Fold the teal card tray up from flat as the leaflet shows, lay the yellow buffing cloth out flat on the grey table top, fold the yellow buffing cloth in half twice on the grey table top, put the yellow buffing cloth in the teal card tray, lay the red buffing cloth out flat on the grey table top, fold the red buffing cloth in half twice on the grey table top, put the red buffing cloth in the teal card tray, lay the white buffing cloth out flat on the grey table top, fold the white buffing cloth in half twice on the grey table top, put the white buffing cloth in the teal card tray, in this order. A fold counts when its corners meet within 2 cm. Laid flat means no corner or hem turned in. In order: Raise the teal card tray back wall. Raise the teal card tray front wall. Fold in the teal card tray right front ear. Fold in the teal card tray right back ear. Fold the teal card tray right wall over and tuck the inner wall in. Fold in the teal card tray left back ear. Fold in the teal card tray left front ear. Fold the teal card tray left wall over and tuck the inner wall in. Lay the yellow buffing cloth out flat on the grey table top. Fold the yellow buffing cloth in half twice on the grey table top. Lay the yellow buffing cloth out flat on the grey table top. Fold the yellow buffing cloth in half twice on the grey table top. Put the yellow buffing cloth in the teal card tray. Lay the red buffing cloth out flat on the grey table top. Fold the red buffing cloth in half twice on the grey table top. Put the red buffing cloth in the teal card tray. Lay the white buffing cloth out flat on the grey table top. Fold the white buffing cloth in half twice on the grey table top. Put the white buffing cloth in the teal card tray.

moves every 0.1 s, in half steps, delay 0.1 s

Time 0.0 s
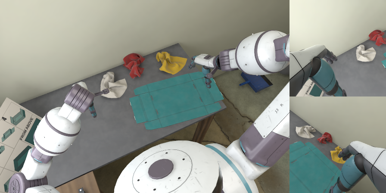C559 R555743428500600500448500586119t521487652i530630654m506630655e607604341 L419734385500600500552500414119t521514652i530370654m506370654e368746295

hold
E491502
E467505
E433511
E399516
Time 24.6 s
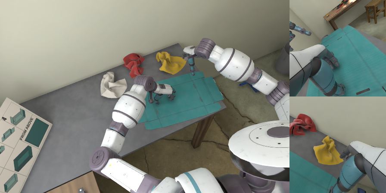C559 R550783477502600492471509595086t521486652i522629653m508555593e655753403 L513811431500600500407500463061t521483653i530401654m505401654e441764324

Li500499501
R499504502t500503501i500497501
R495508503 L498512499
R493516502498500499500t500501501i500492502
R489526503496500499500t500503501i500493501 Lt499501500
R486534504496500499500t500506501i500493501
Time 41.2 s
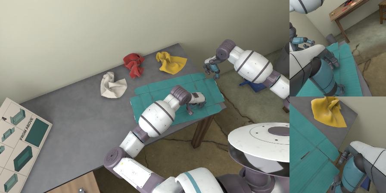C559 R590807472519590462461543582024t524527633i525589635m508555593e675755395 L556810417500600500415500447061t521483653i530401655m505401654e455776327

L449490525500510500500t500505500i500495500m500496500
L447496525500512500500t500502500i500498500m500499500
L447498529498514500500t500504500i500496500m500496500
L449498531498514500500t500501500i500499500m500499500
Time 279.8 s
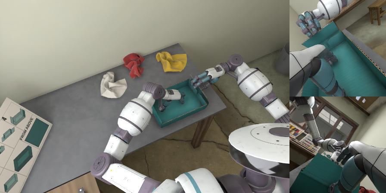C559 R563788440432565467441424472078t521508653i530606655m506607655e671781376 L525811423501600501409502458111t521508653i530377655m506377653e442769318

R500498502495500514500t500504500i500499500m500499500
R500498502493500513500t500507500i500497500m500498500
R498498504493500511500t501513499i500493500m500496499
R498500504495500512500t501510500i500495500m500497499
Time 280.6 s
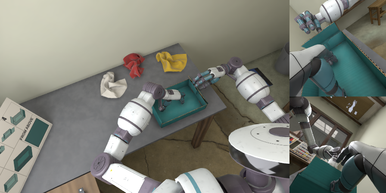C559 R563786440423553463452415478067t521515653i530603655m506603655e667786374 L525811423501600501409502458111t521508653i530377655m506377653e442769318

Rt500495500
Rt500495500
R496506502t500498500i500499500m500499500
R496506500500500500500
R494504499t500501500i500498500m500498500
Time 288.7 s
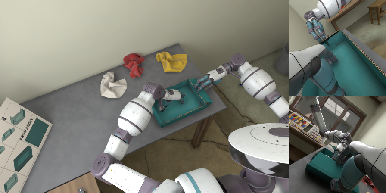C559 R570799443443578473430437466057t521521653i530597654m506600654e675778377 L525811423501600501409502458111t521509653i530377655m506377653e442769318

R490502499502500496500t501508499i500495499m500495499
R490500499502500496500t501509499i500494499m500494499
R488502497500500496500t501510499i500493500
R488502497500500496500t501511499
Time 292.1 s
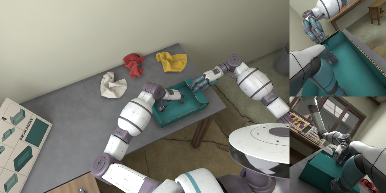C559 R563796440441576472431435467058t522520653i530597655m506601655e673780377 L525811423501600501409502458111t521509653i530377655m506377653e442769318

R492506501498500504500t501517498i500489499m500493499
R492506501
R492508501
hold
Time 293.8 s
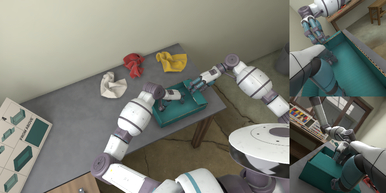C559 R561796439451584478424446464057t521522653i530598655m506602655e674777379 L525811422501600501409502458111t521509653i530377655m506377653e442769318

R492514499505500488500
R492516499505500488500
R490516499503500488500e503488510
R492516499503500488500
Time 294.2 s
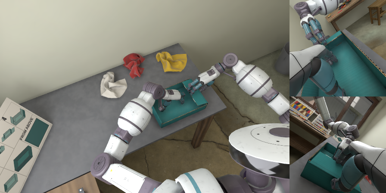C559 R561797439460590482419456462056t521524652i530598655m506602655e675775380 L525811422501600501409502458111t521509653i530377655m506377653e442769318

R492518499505500488500
R494518499505500488500
R494520499503500488500
R494520501503500488500
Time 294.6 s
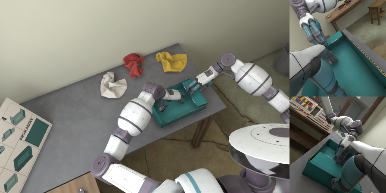C559 R561798439469594486415466460055t521525652i530598655m506602655e675771383 L525811422501600501409502458111t521509653i530377655m506377653e442769318

R494520499505498488500
R494522499505498488500
R494524499503500488500 L498528500
R494524499503500488500
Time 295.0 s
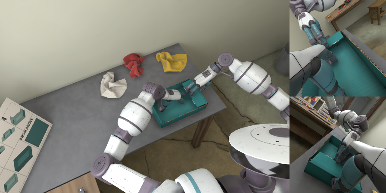C559 R560800439479597491412477459053t521526652i530598655m506601655e675769385 L525811422501600501409502458111t521508653i530377655m506377653e442769318

R496522502505500488500
R496522502505500488500
R498524502503500488500t503519497i499481497m500489497
R500520502503500490500
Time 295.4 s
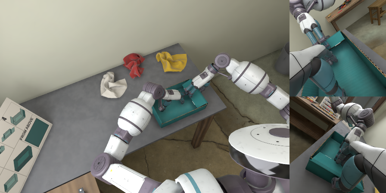C559 R560802438488599495410487458050t521527652i530596654m506599655e674767387 L525811423501600501409502458111t521509653i530377655m506377653e443769318

R502518504503500494500
R504514504503500494500
R503514506502500496500
R503512506502500496500
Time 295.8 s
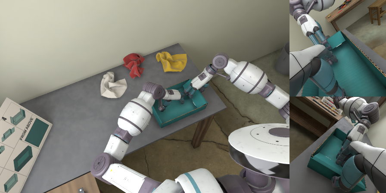C559 R561804439494600497410494458044t522531652i530593654m505597654e673766388 L524811423501600501409502458111t521509653i530377655m506377653e442769318

R506512505
hold
R504506504t501511498m501492498
Rt501515497i500488498m500493500
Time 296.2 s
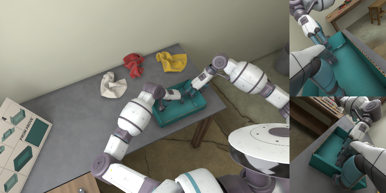C559 R562805439496600498410495458029t522538651i529583653m506590652e673766389 L525811423501600501409502458111t521509653i530377655m506377653e442769318

R498504502500500500500 L498526498
Rt501515496i500490498m500494500
Rt501516496i500489497m500495500
Rt501516496i500489497m500496500
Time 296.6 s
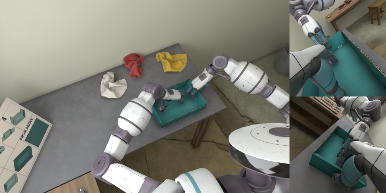C559 R562805439496600498409496458018t522541651i529578653m506582652e674766388 L525811423501600501409502458111t521509653i530377655m506377653e442769318

Rt501516495i500489497m500496499
Rt501516495i500489497
Rm500498500
Rt501517495
Rt501518495i500489497m500498500
R496506502500498498500t501519495i500488497m500497500
R496508502500496496500t501519494
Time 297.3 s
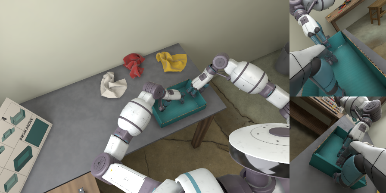C559 R562805439496600499409496458015t522542652i529577653m506578652e673766389 L525811423501600501409502458111t521509653i530377655m506377653e442769318

hold
R498510502500498496500m500498499
R500512502500498496500
R500512502500496496500
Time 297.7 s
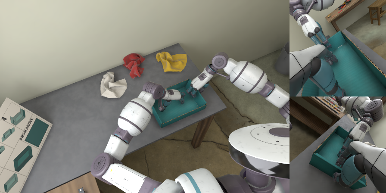C559 R562805439498600499410498456015t522542652i530577654m506577653e673765389 L525811423501600501409502458111t521509653i530377655m506377653e442769318

R500512504
R500514504500498496500
hold
hold
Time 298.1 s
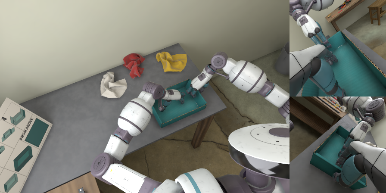C559 R562805439500600500411500455014t522542652i529577654m506577652e672765390 L525811422501600501409502458111t521509653i530377655m506377653e443769318

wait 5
R500512504
R498510502500500500500t499515495i500490497
R496506502500502500500t498510497i500493498m501500500
R492504501t499506498i500496499
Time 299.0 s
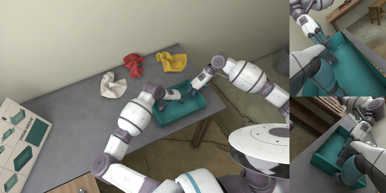C559 R562805439500600500410500456015t522542652i529577654m506577652e672765390 L525811423501600501409502458111t521509653i530377655m506377653e443769318

R492508501500502500500t500502500i500499500m499500500
R492512499t500501500i500501500m499500500
R492518499t500502499m500501500
R492522499
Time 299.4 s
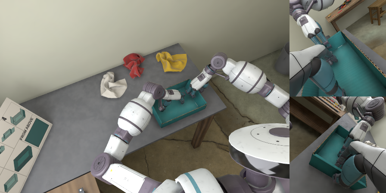C559 R562805439500600500410500457020t522538653i529578654m505578652e672765390 L525811423501600501409502458111t521509653i530377655m506377653e442769318

R492524499t501504499
R494522499t501504499i500502500m500502500
R496520502i500503500m499503500
R500516502t500502500i500502501m500504502
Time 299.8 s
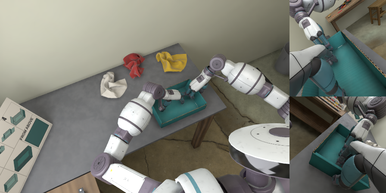C559 R561808439500600500410500457025t522535653i529580654m506580652e671766389 L525811423501600501409502458111t521509653i530377655m506377653e442769318

R502512504t500505499i500497500m500501502
R504510504t500511498i500492498m500497500
Rt501518495i500487496m500494498
R502504504t502522494i500485496m500493498
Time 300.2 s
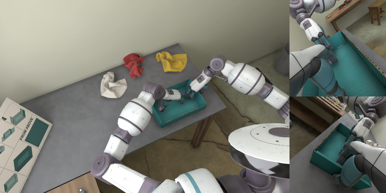C559 R561810439500600500410500457023t522537653i530580654m506581654e672767389 L525811423501600501409502458111t521509653i530377655m506377653e442769318

R502504504t502522493i500484495
R502502504t502522493
R504502504t502522493i499484495m501494498
R504500504
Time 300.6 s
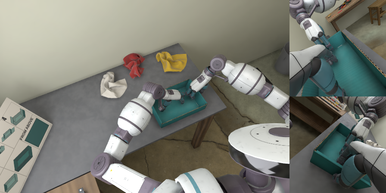C559 R562810439499600500410499457020t522539652i530579654m506580654e672767389 L525811423501600501409502458111t521509653i530377655m506377653e442769318

R504500504i500483495
R503498506
R505498507
R506496505
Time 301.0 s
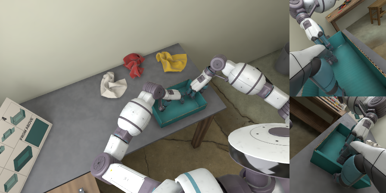C559 R562809439499600500410499457019t522540652i530580654m506580654e672767388 L524811423501600501409502458111t521509653i530377655m506377653e442769318

hold
hold
R504496504
R506496505
hold
